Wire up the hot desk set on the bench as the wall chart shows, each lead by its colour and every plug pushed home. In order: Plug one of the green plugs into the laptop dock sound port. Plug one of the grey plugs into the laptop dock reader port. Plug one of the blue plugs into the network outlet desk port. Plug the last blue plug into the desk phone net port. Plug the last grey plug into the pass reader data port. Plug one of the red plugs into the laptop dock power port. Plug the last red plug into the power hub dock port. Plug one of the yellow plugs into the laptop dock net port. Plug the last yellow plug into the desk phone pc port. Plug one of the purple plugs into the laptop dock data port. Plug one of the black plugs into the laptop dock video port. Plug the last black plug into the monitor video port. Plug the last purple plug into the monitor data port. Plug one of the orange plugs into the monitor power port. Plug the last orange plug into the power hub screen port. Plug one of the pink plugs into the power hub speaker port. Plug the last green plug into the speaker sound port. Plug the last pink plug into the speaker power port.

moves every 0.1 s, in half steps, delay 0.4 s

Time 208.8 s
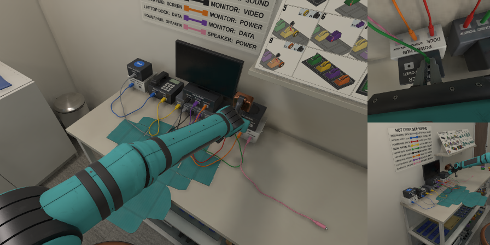C547 R561656405541565564416500554008

R499498498502502499509
hold
hold
R497490495
R491474487
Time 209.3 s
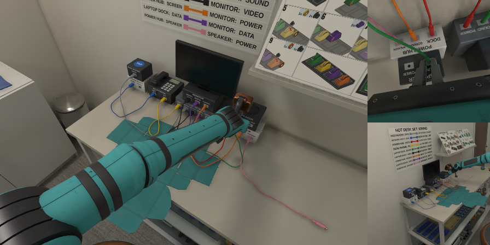C547 R561656405542564564416500555021

R492460467500504500500
R500454438500516500500
R517462407500530500500
R540480382499546498500
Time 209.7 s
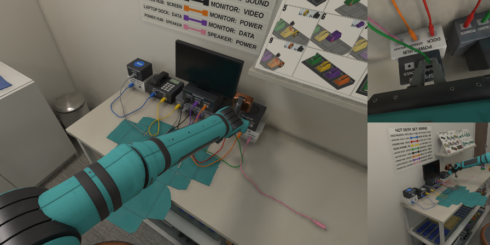C547 R561656404542564564417500555017

R557498374499556498500
R567508376499562498500
R570514381499564501506
R570512384499564502500
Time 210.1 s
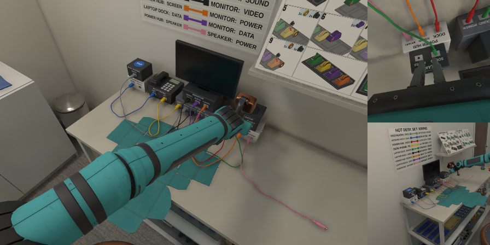C547 R563650392550564558424500565017

R572514387499564502500
R570514390497566501500
R569516395497566501500
R567516397498566499500
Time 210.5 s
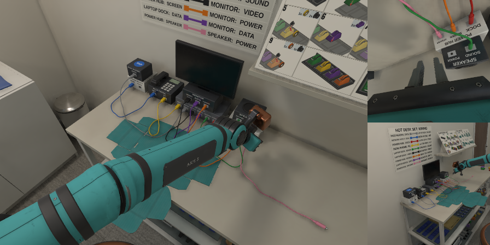C547 R572651375564565541446499584023

R564516397498566499500
R562516397498566498500
R560516399498568498500
R557516400498566498500
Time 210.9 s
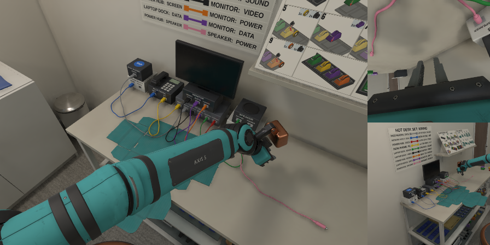C547 R585654356574566513483499599023

R557516404498566498500
R554516402498566498500
R552518406497564497500
R548516413497560497500
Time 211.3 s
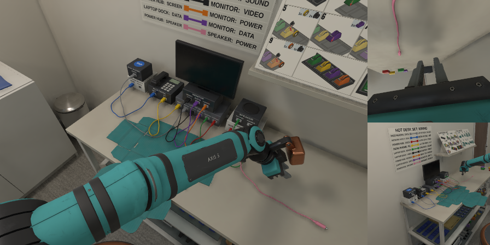C547 R593657342575566489515499599023

R541514424496552497500
R531510439497542499500
R521506456497532500500
R510502474
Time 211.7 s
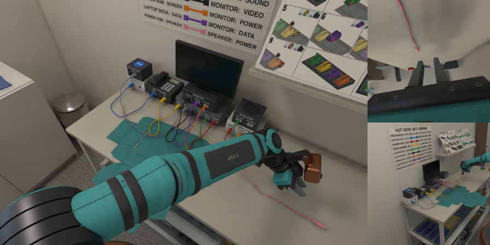C547 R603660325566565461551499586023

hold
hold
hold
R510516488500494500500
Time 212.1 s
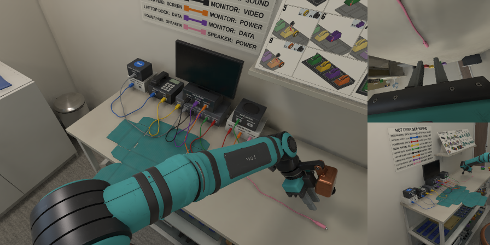C547 R608662317557564449566500575023

R524538475500488500500
R537562460500480500500
R542574454500478500500
R537570461500480500500
R528558471
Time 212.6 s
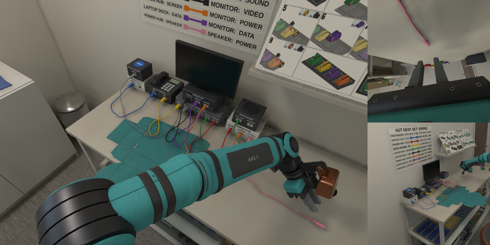C547 R608663316556564448568500574023

R518540484
R509526491
hold
hold
